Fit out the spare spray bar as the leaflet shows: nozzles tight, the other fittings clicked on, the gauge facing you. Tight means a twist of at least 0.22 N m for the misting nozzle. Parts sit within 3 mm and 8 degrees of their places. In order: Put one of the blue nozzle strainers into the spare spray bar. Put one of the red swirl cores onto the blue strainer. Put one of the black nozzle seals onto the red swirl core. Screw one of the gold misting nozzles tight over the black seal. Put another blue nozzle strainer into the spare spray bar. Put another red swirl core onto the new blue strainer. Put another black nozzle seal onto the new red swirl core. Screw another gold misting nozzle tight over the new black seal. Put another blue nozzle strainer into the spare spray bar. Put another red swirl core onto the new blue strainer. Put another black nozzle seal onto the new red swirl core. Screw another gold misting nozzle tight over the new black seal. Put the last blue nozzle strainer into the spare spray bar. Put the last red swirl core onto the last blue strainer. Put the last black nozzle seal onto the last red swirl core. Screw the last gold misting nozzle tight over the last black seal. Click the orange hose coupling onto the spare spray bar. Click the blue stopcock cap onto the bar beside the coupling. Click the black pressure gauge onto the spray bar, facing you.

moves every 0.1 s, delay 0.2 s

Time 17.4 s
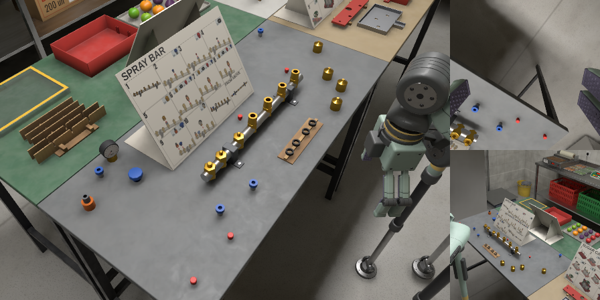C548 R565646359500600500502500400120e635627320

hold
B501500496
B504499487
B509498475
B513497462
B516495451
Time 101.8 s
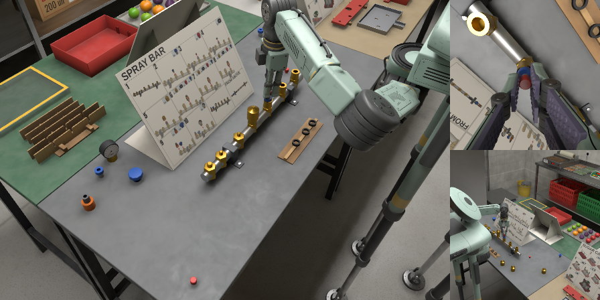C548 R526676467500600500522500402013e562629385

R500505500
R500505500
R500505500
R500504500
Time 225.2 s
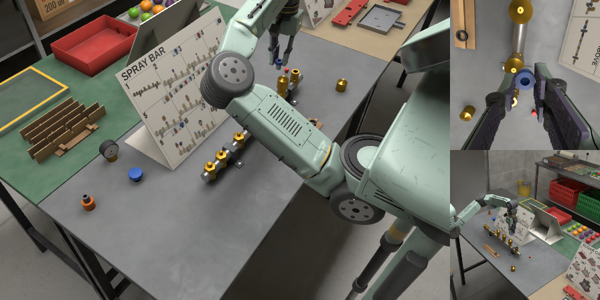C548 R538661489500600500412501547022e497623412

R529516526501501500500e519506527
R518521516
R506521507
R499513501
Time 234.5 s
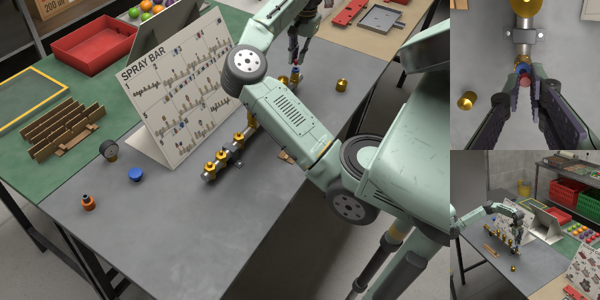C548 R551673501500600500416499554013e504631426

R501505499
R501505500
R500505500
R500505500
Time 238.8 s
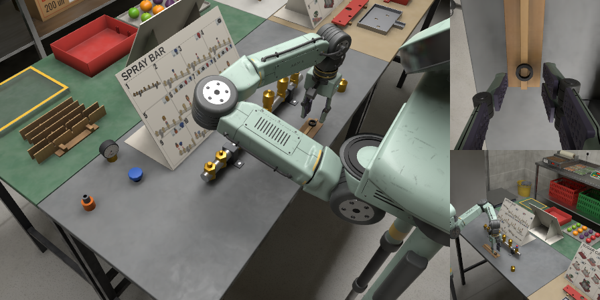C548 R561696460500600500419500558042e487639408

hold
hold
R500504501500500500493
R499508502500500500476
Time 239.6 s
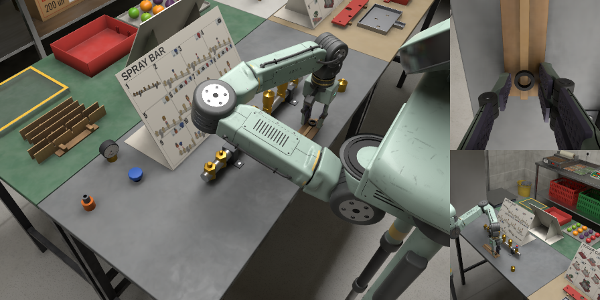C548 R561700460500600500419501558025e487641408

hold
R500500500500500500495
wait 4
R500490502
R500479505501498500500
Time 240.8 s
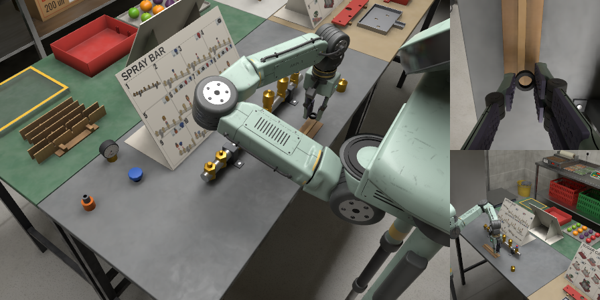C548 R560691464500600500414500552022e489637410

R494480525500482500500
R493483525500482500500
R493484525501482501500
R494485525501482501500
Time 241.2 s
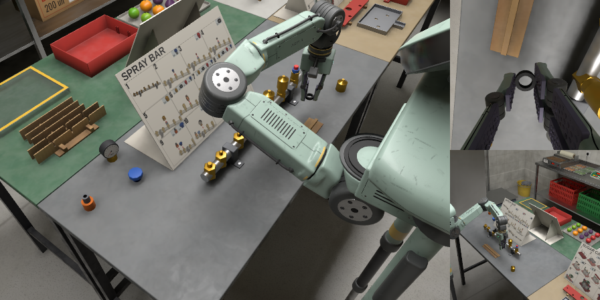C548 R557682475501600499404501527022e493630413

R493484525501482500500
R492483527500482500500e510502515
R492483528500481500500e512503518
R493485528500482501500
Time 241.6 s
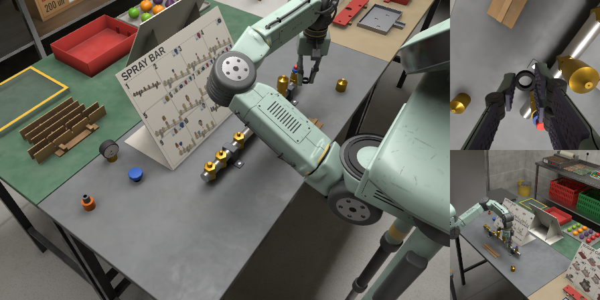C548 R554675486500600500400500500022e498628418

R492486528501484501500
R492490525501487500500
R494500516501492500500
R498508508
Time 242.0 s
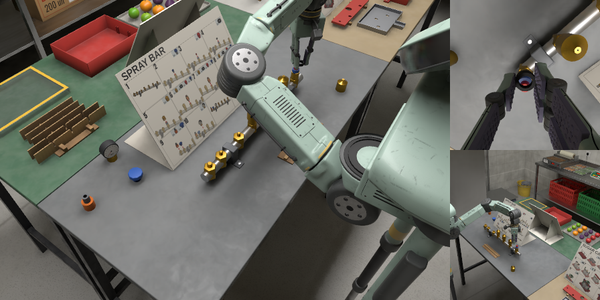C548 R551669498500600500403500475022e504627424

R501508503
hold
hold
hold
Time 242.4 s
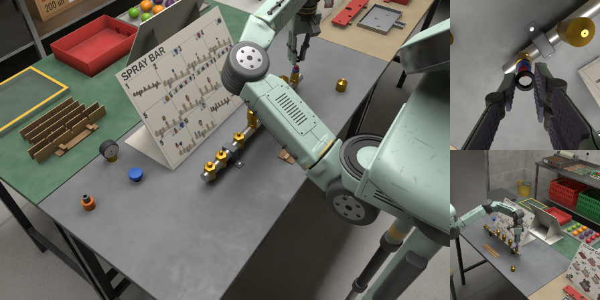C548 R550671501500600500404500471022e504628426

R500501500
R500503500
R500505500
R501506500
R501506500
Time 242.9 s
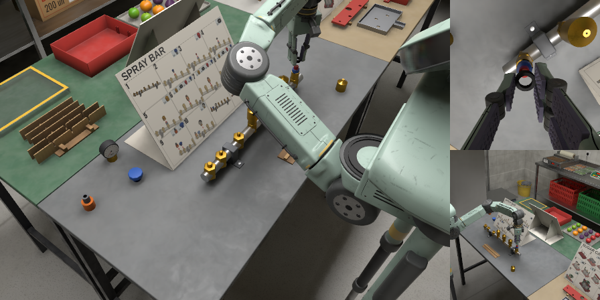C548 R550672501500600500404500471022e504629426

R501505500
R500504500
R500505500
R500505500
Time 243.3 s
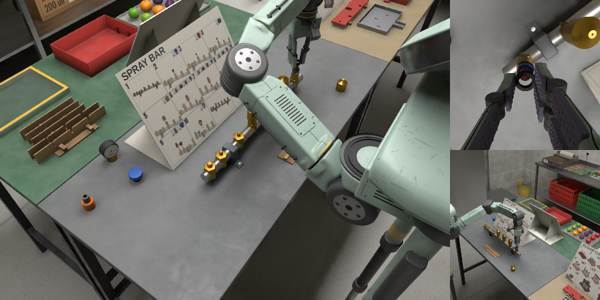C548 R551674501500600500404500471022e504630426

R500505500
R500505500
R500505500
R500505500
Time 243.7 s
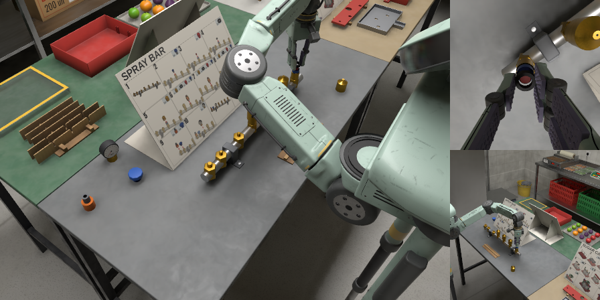C548 R551676501500600500404500471022e503631426

R500505500
R500505500
R500505500
R500504500
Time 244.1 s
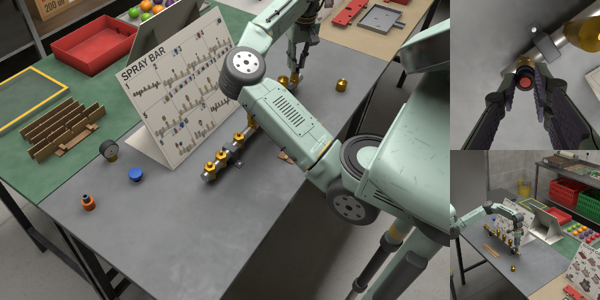C548 R551678501500600500404500471022e503632426

hold
hold
R500501500500500500500
hold
hold
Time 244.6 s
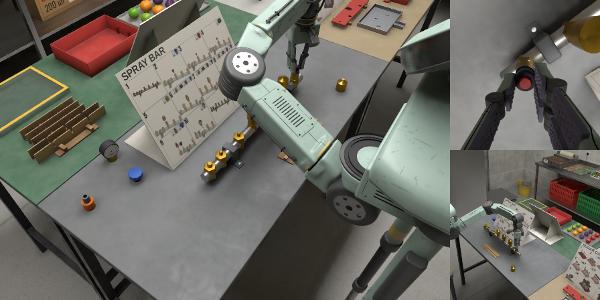C548 R551679501500600500404500471022e503632426

hold
R500500500
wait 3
R500500500500500500515
hold
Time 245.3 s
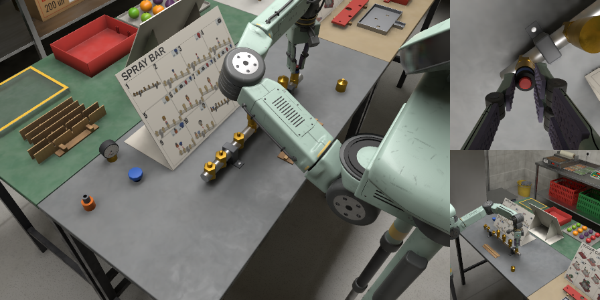C548 R551679501500600501404500471022e503632426

hold
hold
hold
hold
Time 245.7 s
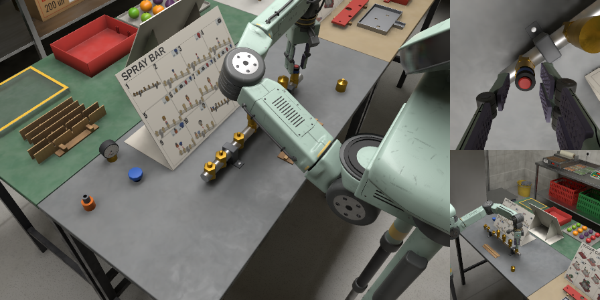C548 R551679501500600500404500471038e503632426

R501498500500500500515
R503490502500498500500
R507484505499496500500
R518484510499491500500
R530488515500485500500
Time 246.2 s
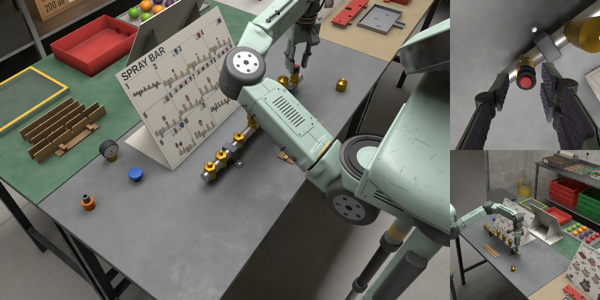C548 R552676502500600500405500469045e505631427

R534494516500482500500e527491518
R532499515500481500500
R530504511501481500500
R531508508501481500500
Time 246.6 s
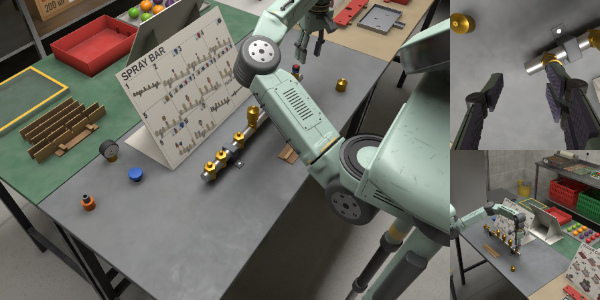C548 R564672508500600499414500449053e516628435

R530510502500482500500
R529512498500482500500
R528515494501481500500
R528517491501481500500
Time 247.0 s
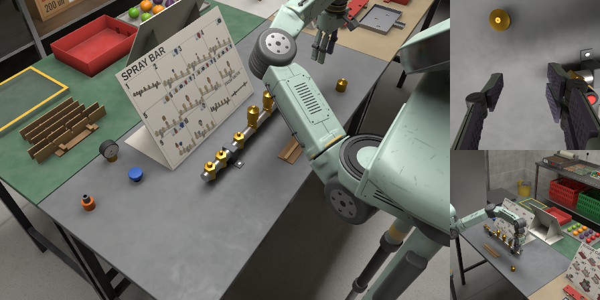C548 R577675510500600499432500427053e523628440

R529521489500482500500e506511508
R528525489500482500500e505515509
R520528493500485499500e503513507
R510524497500490499500e501509504
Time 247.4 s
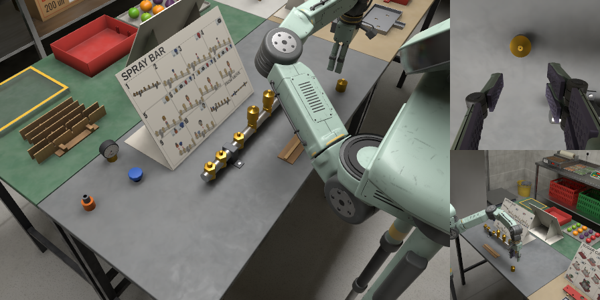C548 R589684506499600500455500411053e526632443

R503514499
R501504500500499500500
hold
hold
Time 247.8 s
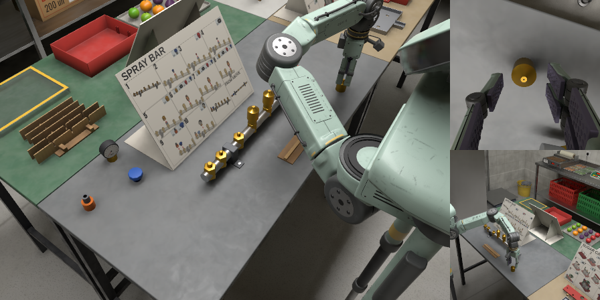C548 R593692505500600500466500406053e526635444

R499500500
hold
hold
hold
R499508501
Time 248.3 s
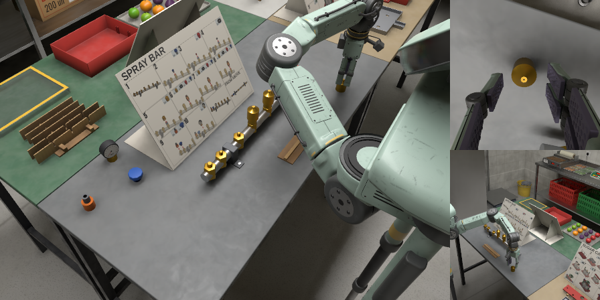C548 R593692505500600500466500406053e526635444

R499516502500500500493
R499521502
R499519501
R500512500
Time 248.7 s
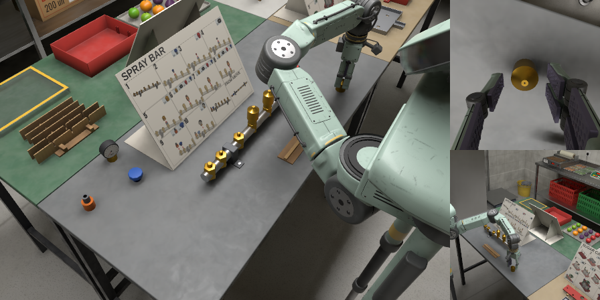C548 R593697506500600500466500406047e526638445

R500504500
hold
R500500500500500500479
hold
R500499500
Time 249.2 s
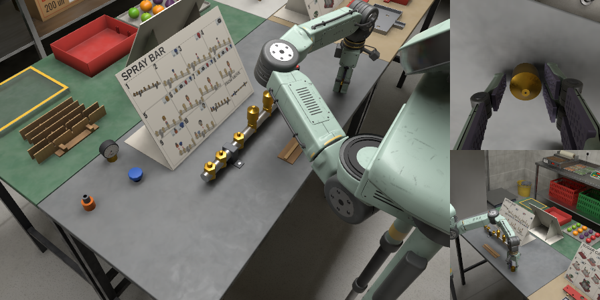C548 R593700506500600500466500406046e525639445

hold
hold
hold
hold
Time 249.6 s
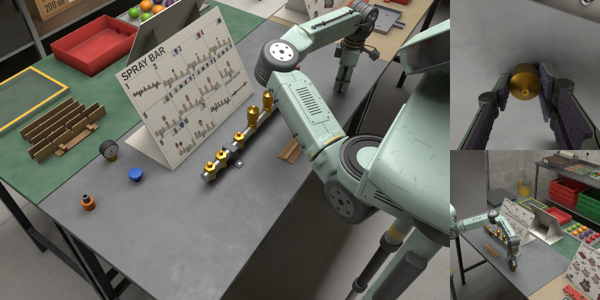C548 R593700506500600500466500406033e525639445

hold
hold
hold
hold
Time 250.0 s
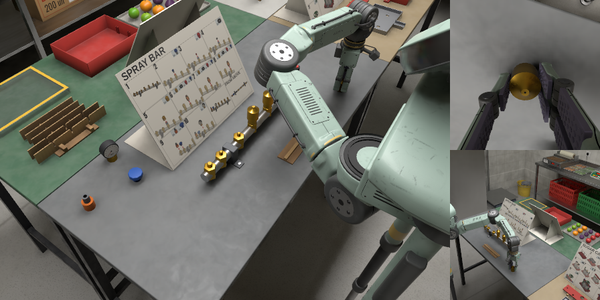C548 R593700506500600500466500406033e525639445

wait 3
R499490499500499500500e500493498
R495480499500497500500e498487495
R485472498500491500500e492484490
R475471497500486500500e486484486
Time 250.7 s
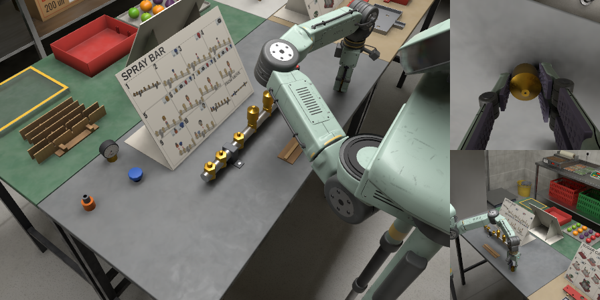C548 R592698505500600500467500406033e525636445

R472474497500483500500e485485485
R473476497499481500500e485493487
R475478497499481500500e485500490
R475480497500481500500
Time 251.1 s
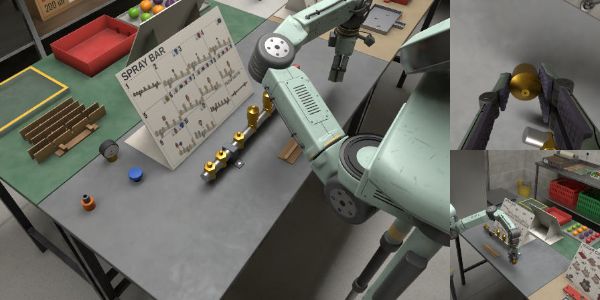C548 R582686504500600500488500401033e519631439

R476482497500481500500
R477483497500482500500
R477484497500482500500
R475484497499481500500
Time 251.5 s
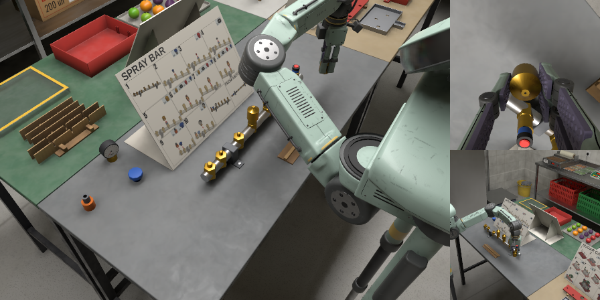C548 R572678503501600500516500401033e513629434

R473483497499481500500
R473483497500482501500
R471484498500484501500e493488485
R472487498500487500500
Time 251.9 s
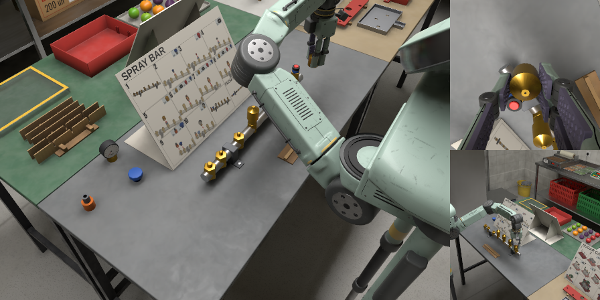C548 R561671502501600500543500410033e509625428

R481498499500492500500
R491507500500496500500
R498507500
hold
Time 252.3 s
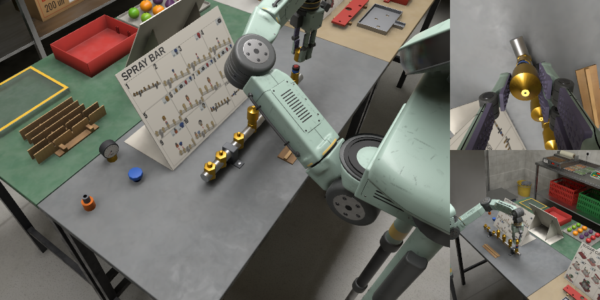C548 R551668501501600500557500418033e506624424

R500500500
hold
hold
hold
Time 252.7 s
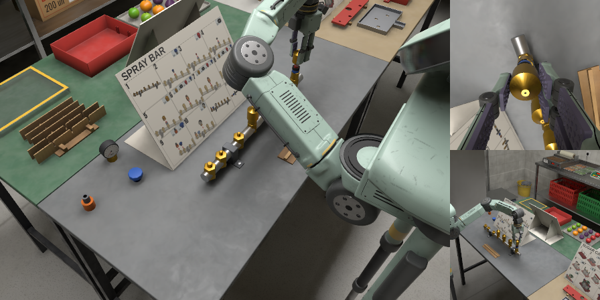C548 R551669501501600500557500418033e506624424

R500501500
R500503500
R499504500
R499505499
R500505499
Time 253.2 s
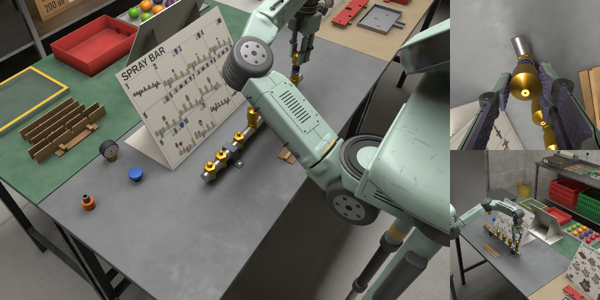C548 R551670501500600500557500418033e505624424

R500505500
R500505500
R500505500
R500504500
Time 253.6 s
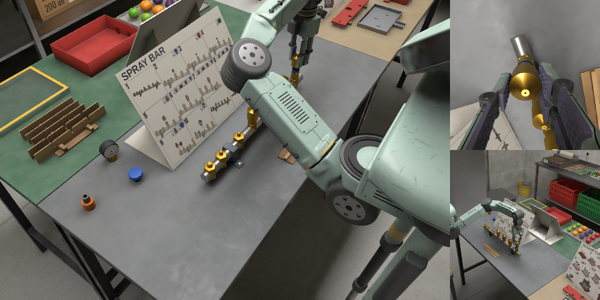C548 R551673501501600500557500418033e505626424

R500505500
R500505500
R500505500
R500505500
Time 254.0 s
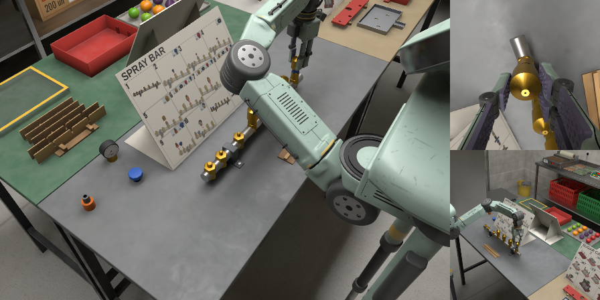C548 R550675501501600500557500418033e504627424

R500505500
R500505500
R500505500
R500505500
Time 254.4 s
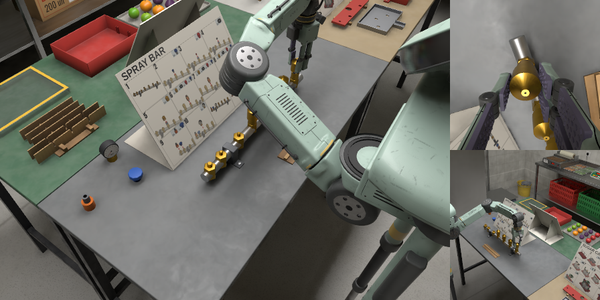C548 R551677501501600500557500418033e504628424

R500505500
R500505500
R499505500
R499505500
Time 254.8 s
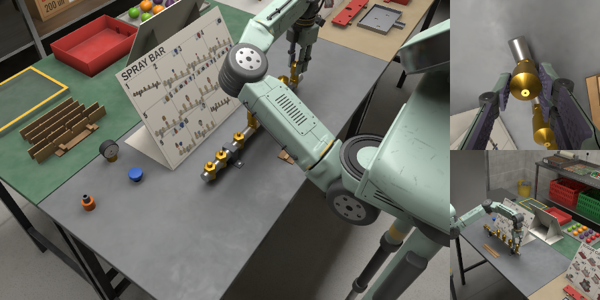C548 R551679501500600500557500418033e503629424

hold
R500500501
hold
hold
hold
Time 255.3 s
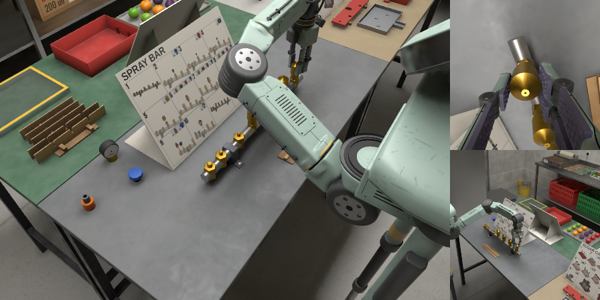C548 R551679501501600500557500418033e503629424

hold
hold
R500501500
R500502500
R500504500
R500505501
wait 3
R500507500
R500508500
R500510501
R500511501
hold
hold
R500510500499522500500
R500510501500544500500e496514504
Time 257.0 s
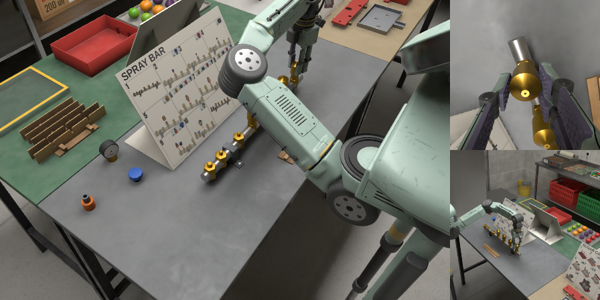C548 R551680501501600501557500418033e503629425

R500510501500552500500e496514503
R499510501500554500500e497514504
R500510501500553500500e498514505
R500510502500553500500e498515505
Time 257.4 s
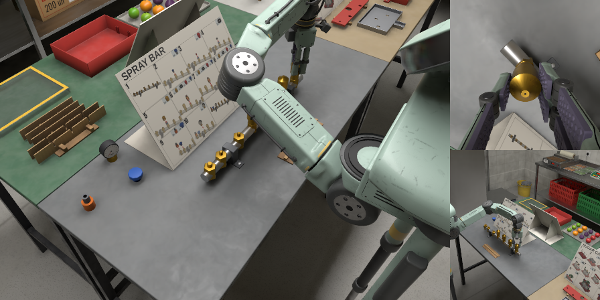C548 R551680501501600501501501400032e502634426

R501510502500553500500e499515506
R501510502500555500500e499516506
R501510502500554500500e499515505
R501510502501554500500e498512503
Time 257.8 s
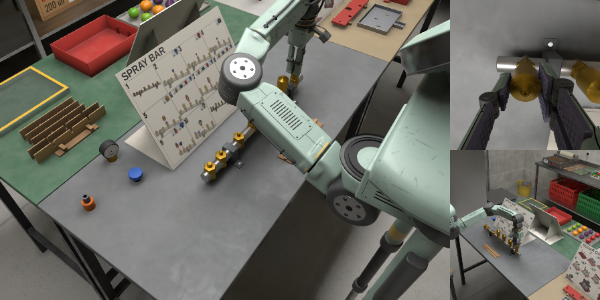C548 R551680501501600500431500428032e502638428

R501511502501554500500e498511502
R501511502500553500500e499501499
R501511502500554500500e499499498
R502510502500554500500e498505499
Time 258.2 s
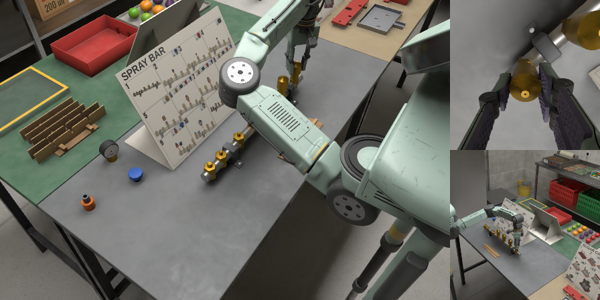C548 R551680501500600500400500497033e502640428

R501510502500554500500e498512502
R501510502500554499500e498505500
R502510502500554499500e499500499
R502510501500553500500e499503500
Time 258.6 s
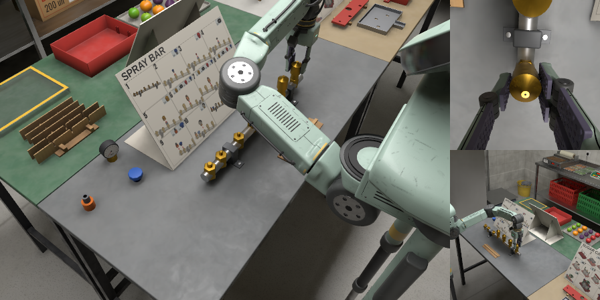C548 R551680501500600500428500569032e502640429

R502510501500555500500e498509501
R501510501500554500500e498503499
R501510500500553499500e498499497
R501510500500553499500e498503499
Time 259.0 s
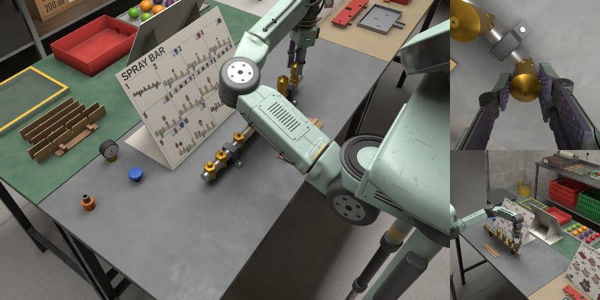C548 R551680501500600500498500600032e502640428

R501510500500554500500e498511502
R502509500500554500500e498509501
R501510500500554499500e498499498
R501510500499553499500e498500498
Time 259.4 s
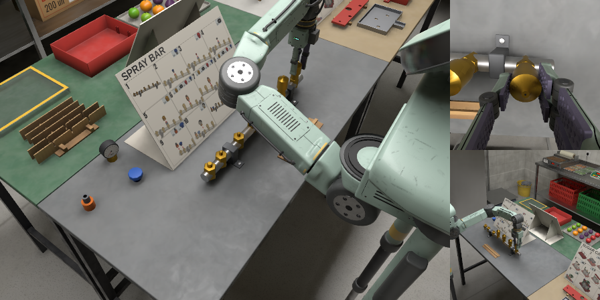C548 R551680501500600501569500573032e501641428

R500509500499553500500e498507500
R500509500500553500500e497513501
R500509500500553499500e498514503
R500509500499550500514e499512503
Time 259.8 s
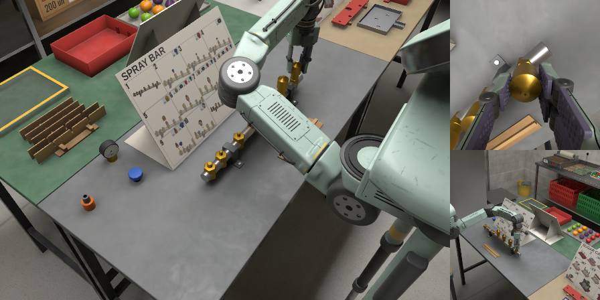C548 R551680501500600501600500503032e501641428

R500509500499532500511e500508503
R500508500499513500500e498505499
hold
R500499500500497500500
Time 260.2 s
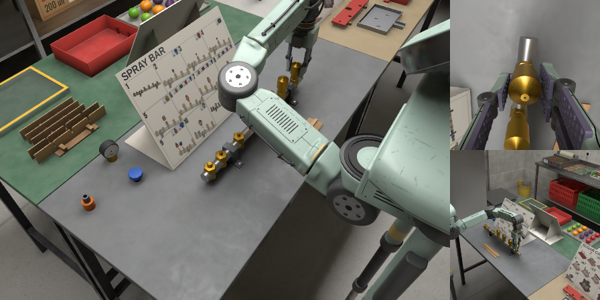C548 R551683501500600500586500449042e501644429

R500500500500477500500
R500500500500456500500e500494498
R501500500500447500500
R501499500500445499500e500490497
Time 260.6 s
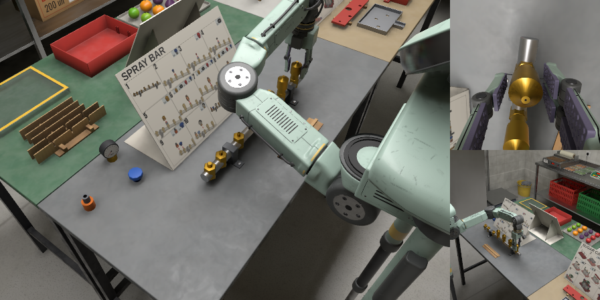C548 R551683501500600500595500469044e501643429

R501500500500444499500
R500500499499444500500e501489497
R500501500499444500500
R500500501500444500500e501489496
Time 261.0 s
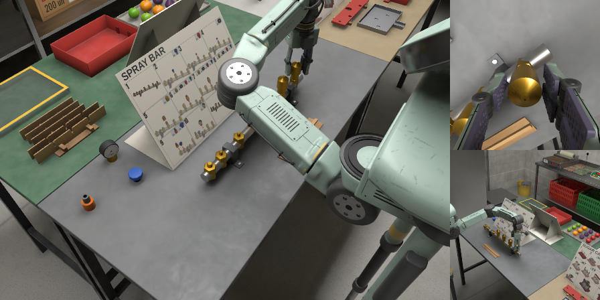C548 R551682501501600500588499548044e501639427

R500500501500444500500
R500499500500443500500e502487496
R500500500500445500500
R500500500500445500500e503486496
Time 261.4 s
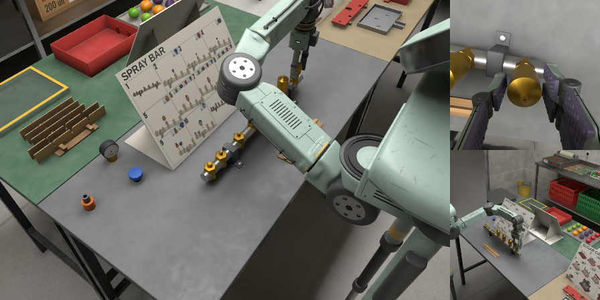C548 R551682501500600500523500597044e502635426

R500500501499444500500
R499500501499444500500e501498500
R500500500500444500500
R500501500500443500500
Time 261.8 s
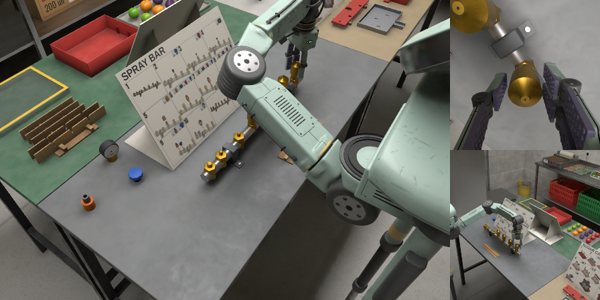C548 R551682501500600500445500583044e503631425

R501500500500444500500e499502500
R500500500500445500500
R500501500500443500500e499503500
R500500500500444500500
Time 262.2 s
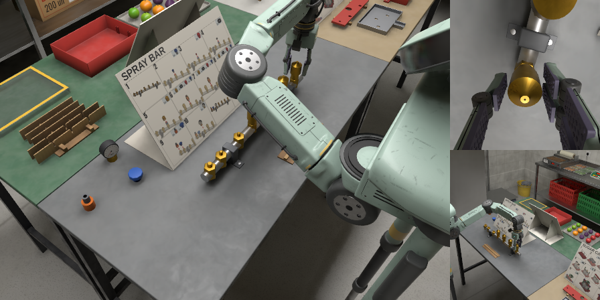C548 R551682501500600500401500516044e503631425

R500500500500445499500
R500500500500444500500e499500499
R500501500499445500500
R500501500499445500500
